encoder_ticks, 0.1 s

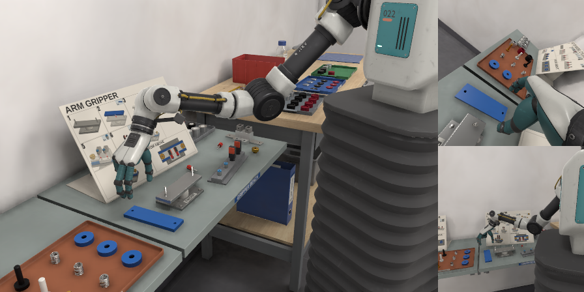R joints 31 19 72 40 -74 -39, 574 -320 95, 0 1 -100, 84 54 0, 79, tips 15 -1 124, 23 91 125, 6 95 125, -10 40 66, -21 39 60. Torso joints 455. Base. Camera 829 535 591, -46 -79 -41, -86 51 -1
2398,2267,2863,2506,1201,1599,79,15,-1,124,23,91,125,6,95,125,-10,40,66,-21,39,60,455,0,0,2048

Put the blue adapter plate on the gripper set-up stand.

2396,2259,2829,2507,1233,1574,68,15,4,124,24,86,126,6,90,125,-10,40,66,-21,39,60,455,0,0,2048
